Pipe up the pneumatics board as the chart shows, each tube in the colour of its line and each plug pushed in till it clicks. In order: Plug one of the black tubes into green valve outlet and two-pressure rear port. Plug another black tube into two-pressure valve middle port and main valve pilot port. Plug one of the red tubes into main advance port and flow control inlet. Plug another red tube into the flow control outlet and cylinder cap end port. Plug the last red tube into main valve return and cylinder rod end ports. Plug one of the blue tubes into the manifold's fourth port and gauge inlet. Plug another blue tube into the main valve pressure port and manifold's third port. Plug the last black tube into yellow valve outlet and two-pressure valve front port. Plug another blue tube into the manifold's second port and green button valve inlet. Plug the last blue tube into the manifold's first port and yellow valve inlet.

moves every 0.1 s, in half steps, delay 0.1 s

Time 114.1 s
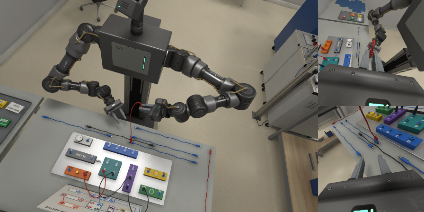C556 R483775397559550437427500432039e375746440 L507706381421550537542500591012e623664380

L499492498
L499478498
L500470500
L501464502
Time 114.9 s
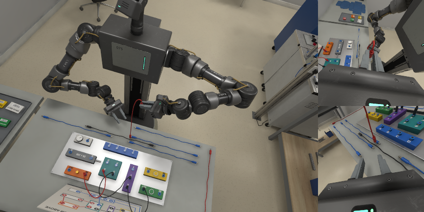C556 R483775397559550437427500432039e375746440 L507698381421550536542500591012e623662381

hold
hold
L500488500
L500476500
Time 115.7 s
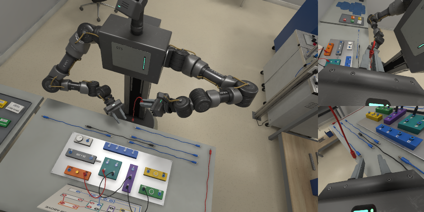C556 R483775397559550437427500432039e375746440 L507693381421550537542500591012e624660382

hold
hold
hold
hold
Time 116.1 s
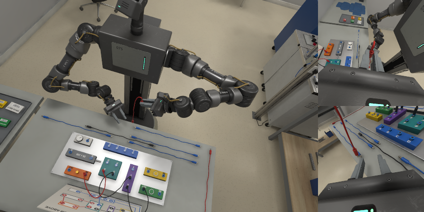C556 R483775397559550437427500432039e375746440 L507693381421550537542500591012e624660382

hold
hold
hold
hold
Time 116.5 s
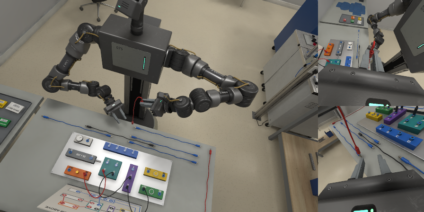C556 R483775397559550437427500432039e375746440 L507693381421550537542500591012e624660382

hold
hold
hold
hold
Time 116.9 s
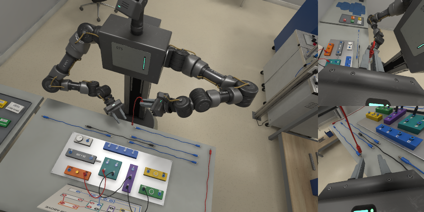C556 R483775397559550437427500432039e375746440 L507693381421550537542500591012e624660382

hold
hold
hold
hold
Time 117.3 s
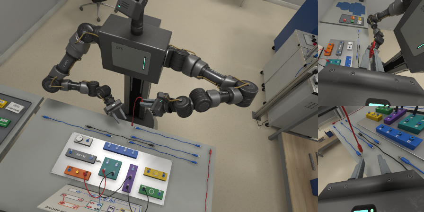C556 R483775397559550437427500432039e375746440 L507693381421550537542500591012e624660382

hold
hold
hold
hold
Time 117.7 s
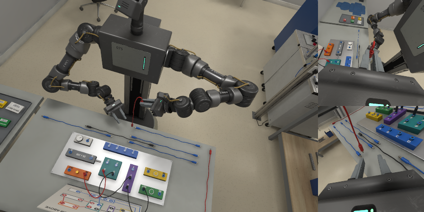C556 R483775397559550437427500432039e375746440 L507693381421550537542500591012e624660382

hold
hold
hold
hold
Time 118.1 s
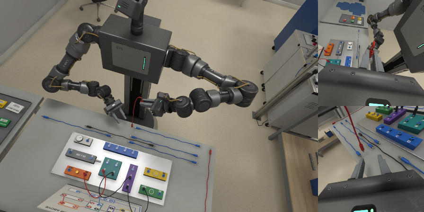C556 R483775397559550437427500432039e375746440 L507693381421550537542500591012e624660382

hold
hold
hold
hold
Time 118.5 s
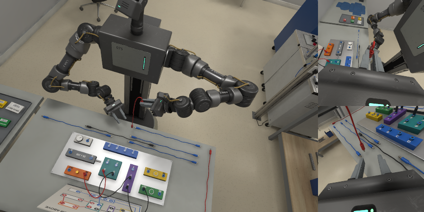C556 R483775397559550437427500432039e375746440 L507693381421550537542500591012e624660382

hold
hold
hold
hold
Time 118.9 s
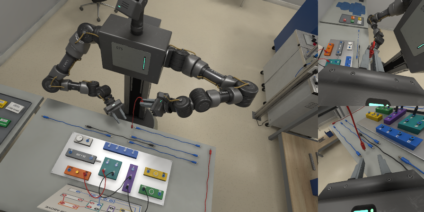C556 R483775397559550437427500432039e375746440 L507693381421550537542500591012e624660382

hold
hold
hold
hold
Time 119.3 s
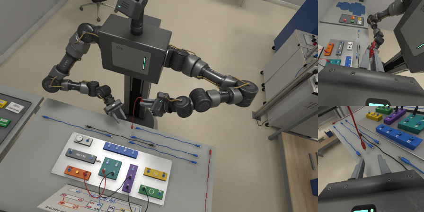C556 R483775397559550437427500432039e375746440 L507693381421550537542500591012e624660382

hold
hold
hold
hold
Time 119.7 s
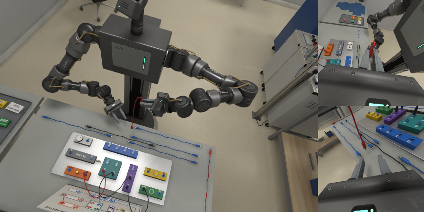C556 R483775397559550437427500432039e375746440 L507693381421550537542500591012e624660382

R514500495
R528500487
R545502480
R555502473
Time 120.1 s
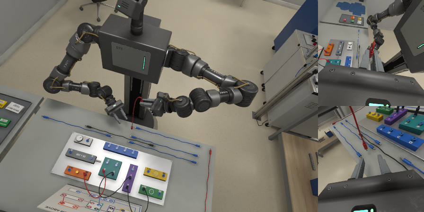C556 R487775395559550437427500432039e380748437 L507693381421550537542500591012e624660382

R552500470
R541498468
R526498474
R516500484
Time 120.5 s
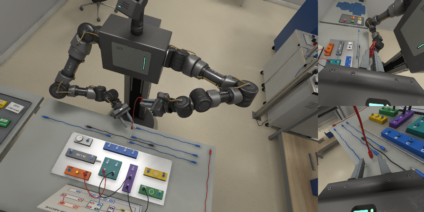C556 R497775389559550436427500432039e389748429 L507693381421550537542500591012e624660382

R507500493
hold
hold
hold
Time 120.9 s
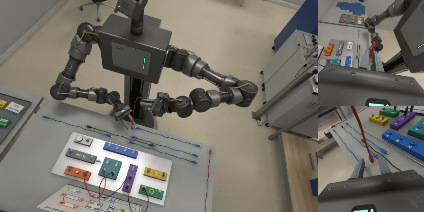C556 R498775387559550437427500432039e389747428 L507693381421550537542500591012e624660382

R502500499
R502500496
R501498494498498501500
R501498494
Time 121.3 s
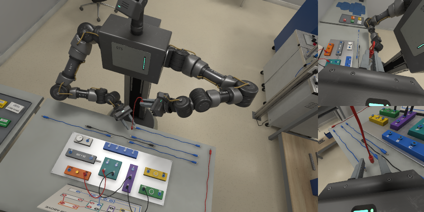C556 R498775387559550437427500432039e389747427 L507693381421550537542500591012e624660382

hold
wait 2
R500500500500500500461
hold
hold
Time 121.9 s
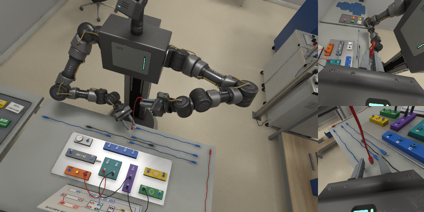C556 R498775386559550437427499431038e389746427 L507693381421550537542500591012e624660382

hold
hold
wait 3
R490498497 L489510495500496500500
R478494494500502500500e480480492 L476524490500492500500
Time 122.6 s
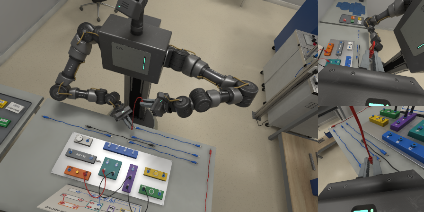C556 R499775386559550437427499431012e389746427 L507693381421550537542500591012e624660382

R458490486e461466491 L457542481500486500500
R444488481 L443558472500480500500e460512462
R432484477503502500500 L428572465500476500500e448516451
R428482478 L422578463500474500500
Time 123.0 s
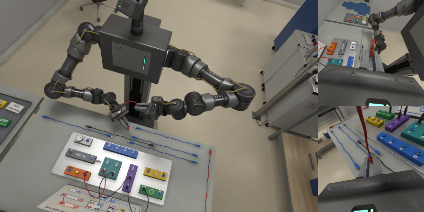C556 R491773384559550436426499432012e382740425 L500701378418550530534500594012e618662376

R426482476 L420582461500472500500
R426482476500500500500 L422582460498470501500
R425480475500502500500 L422584460498470501500
R425480475 L422584460500472500500e423554454
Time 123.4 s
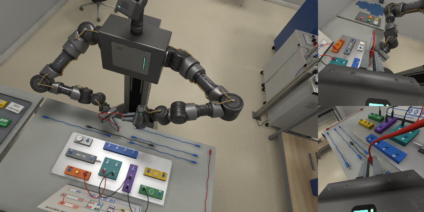C556 R476769379558551436426500433012e369728426 L483718370414550514516500599012e604669365

R425480475500502500500 L422582460500472500500e416558459
R424482476 L422580460498472501500e415562467
R425484475501502502500 L422582460498472501500
R427482474 L424578459500472500500
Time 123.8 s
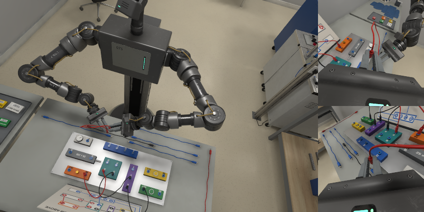C556 R460766374557551435425500434012e358716432 L467735361413550497497500600012e587681357

R425486468500504500500 L422572453500472500500
R424492463500504500500e471456525 L419562445500474500500
R424500456501504502500 L417548436498478501500
R421502448501506502500 L418540426498482501500
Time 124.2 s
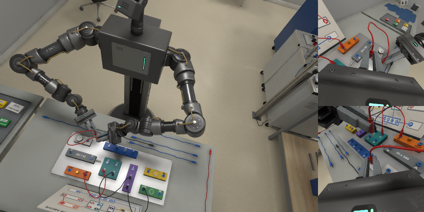C556 R443763366555551434423500436012e349704438 L448751350416550480477500597012e565696353

R422506445501506502500 L417534419500482500500
R422506443501506502500 L418528416500484500500e401520507
R423508444501506502500 L416526417499484498500e398516512
R428508448500506500500 L420528422499484498500e398520519
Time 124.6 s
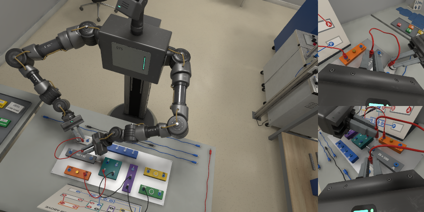C556 R428764356552552433421500439012e348701440 L433757336418549472467500594012e550701354

R439512455498506501500 L433530435498486501500e410524522
R452514463 L450534447498488501500e427528525
R472518478501502502500 L471536467
R487518489501502502500 L487534485500496500500
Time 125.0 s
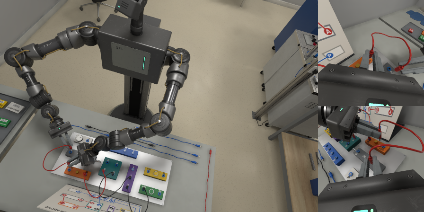C556 R415766346550552431419500441012e348701440 L419764322421550464459500591012e532705358

R496516498 L498526494
R501510502 L500518500
R501506502
L500502500
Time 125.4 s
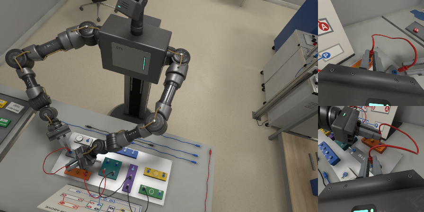C556 R414770345549553431418499442012e348702439 L417770320422550463457500590012e528710361

hold
hold
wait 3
R500504500499500498500 L500506500501500502500
R498510501 L500512503502500503500
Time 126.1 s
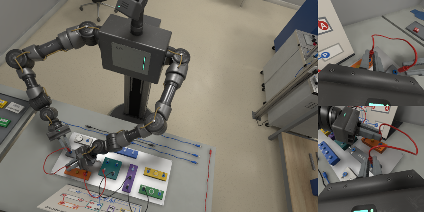C556 R414770345549553431418499442012e348703439 L417770320422550463457500590012e528710361

R498516501497500500500 L500516503
R500518500 L500516503
R501516502 L498514501
R500510500 L498512501498500501500
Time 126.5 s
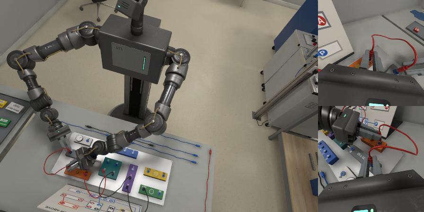C556 R414773345549552430419499442012e349705439 L417774320421549463457499590012e527713362

R500508500 L498508501
hold
hold
hold
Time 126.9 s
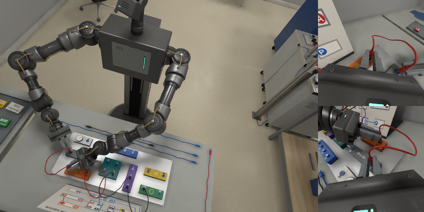C556 R414774345549551430418499442012e349705439 L417774320421548462457499590012e527713363

R500510500 L498510501
R500514500 L498516501
R500520500 L498522501
R500524500 L500522503
R499524498 L498524501
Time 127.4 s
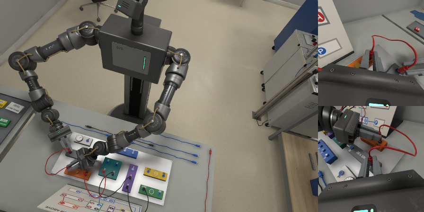C556 R414775345549551429418499442012e350706439 L417775320420547462457499590012e527715363

L498522501
R499510498 L498512501
R500504500 L498502501
R500498500 L498498501
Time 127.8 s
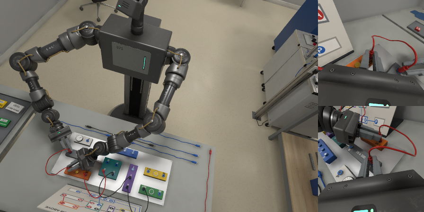C556 R414776345550550429418499442012e350707439 L417776321420547462457500590012e526716364

R500494500 L498492501
hold
hold
R500494500500500500514 L501492502501500502515
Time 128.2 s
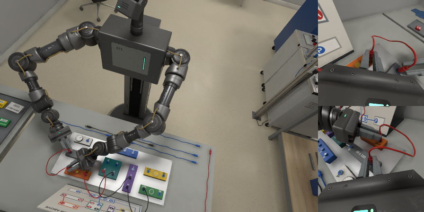C556 R414776345549552430419499442012e350706439 L417776320421549463457499590012e526714363

R500494500499500498513 L501492502500500503513
hold
hold
hold
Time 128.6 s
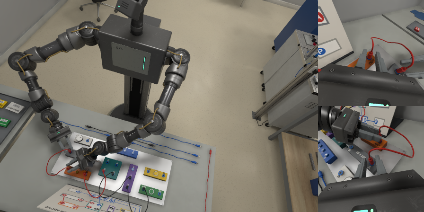C556 R413775345550551430419500442025e349706439 L417775321421548463457499590025e527714363

hold
hold
hold
hold
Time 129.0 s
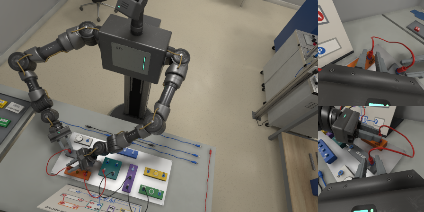C556 R413775345550551430419500442025e349706439 L417776321421548463457499590025e527714363

L500500500
hold
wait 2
R494494509500500500514 L511496505500500500503
R489490523 L524490513
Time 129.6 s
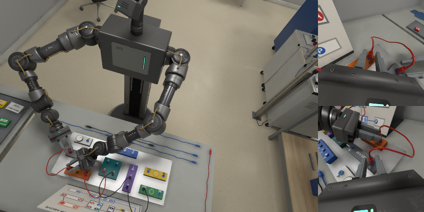C556 R413775345550551430419500442025e349706440 L417775321421548463457499590025e528714363

R487484544 L546484523502500499500
R492480567500498500500e473480551 L566480534503498498494
R501478590500496500500e469476564 L586478541504498495500
R515478603500494500500e471480570 L597476549504498495500
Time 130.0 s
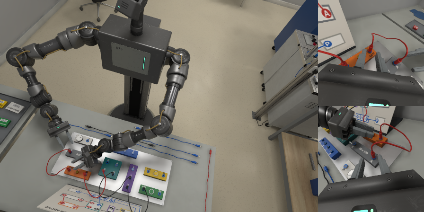C556 R411772356550551430419500442039e344702450 L428772326422550463456498590028e543710358

R525480607500494500500e475484572 L602478553507498495500
R532482607500494500500e482490567 L602478553508496494500
R546488595499494498500e490502551 L603478551508496494500
R563494581499494498500e497512527 L604480553508498494500
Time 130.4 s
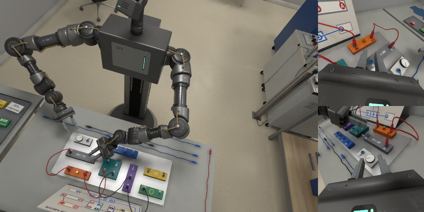C556 R415768375552552432421499439039e340700461 L446768335424554463454497589022e559706355

R584500558499494498500 L606480552508498494500
R602506540500494500500 L606480552508496494500
R614512529500492500500 L603480551508496494500
R615514523 L603480551507496495500e588468520
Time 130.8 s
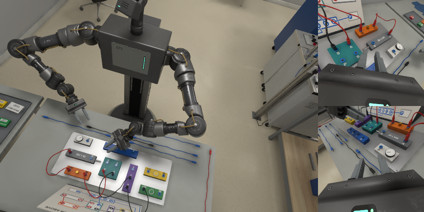C556 R432768389555551434423499436039e342706461 L468764346427559464452494587022e579701357

R614516522499494498500 L603480554507496495500e589464525
R618516524500494497500 L604478553507496493500e592468532
R616514525499494498500 L605482548510496490500e590468539
R616514525500494500500 L610490540513494491500e589460545
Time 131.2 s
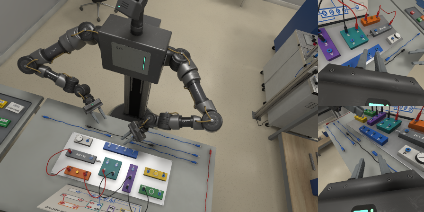C556 R459771394559550437427500432039e356727446 L492759359431564465448492585022e602693364

R608512524500494500500 L612498526518492487500
R596512520e579578476 L615508513522490482500
R570510516500496500500e561556486 L618516499525486477500
R544506510e540536494 L622520491527484476500
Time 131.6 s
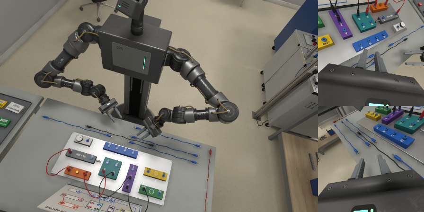C556 R478774398561550439429500429039e369740442 L512758363439572469443487581022e615685371

R521502505e520518500 L625522489529484475500
Re507506500 L625522489530484473500
L625522489530482473500
L623522490530482473500e538494542
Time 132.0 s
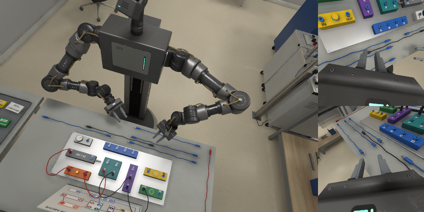C556 R484775399562550439430500429039e374745441 L537762362455586478433483572022e626677381

L623520490529484475500
L625520489530484473500
L624518487530484473500
L623520490530482473500
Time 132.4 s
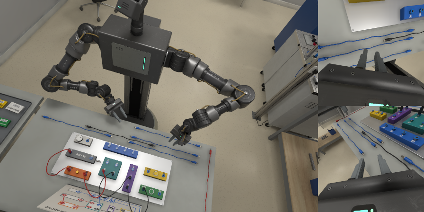C556 R484775399562550439430500429039e374746441 L562766360472596493422482560022e633676390

R500500500 L625518492529482475500
L625518492529484475500e490492490
L626516491529484475500e483490480
L625516489530484473500
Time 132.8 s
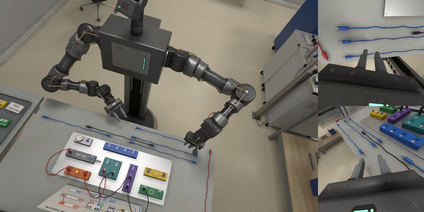C556 R484774399562550439430500429039e374746441 L588770358489599510413485547022e633676391

L625516492530482473500
L622514491529484475500
L616512493527486476500
L601510494524486478500
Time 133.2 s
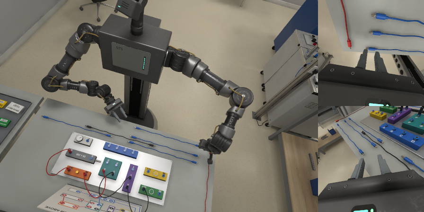C556 R484775399562550439430500429039e375745441 L613774356503595530406492534022e628676384

L575508495517490483500
L548504495512494489500
L525500497
hold
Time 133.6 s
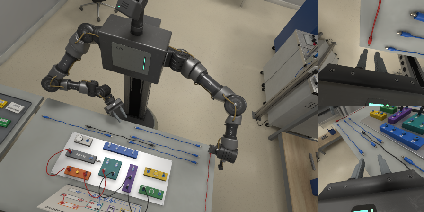C556 R484775399562550439430500429039e375745441 L630775355511589544403499526022e619680375

L501500502500500497500
hold
hold
L500512500
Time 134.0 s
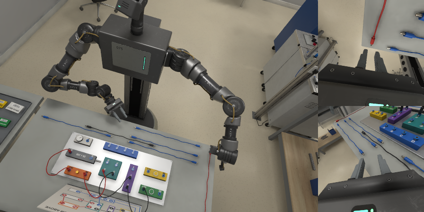C556 R484775399562550439430500429039e375745441 L630775355512589544403500526022e619680375

L500524503
L500540503
L501550502
L501548502
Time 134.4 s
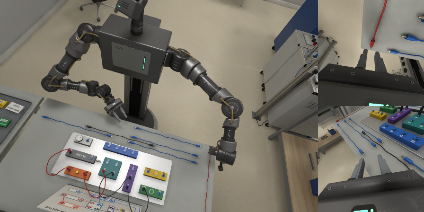C556 R484774399562550439430500429039e375745441 L630780356512589544403500526022e618683374

L500538500
L499526498
L500516500
hold
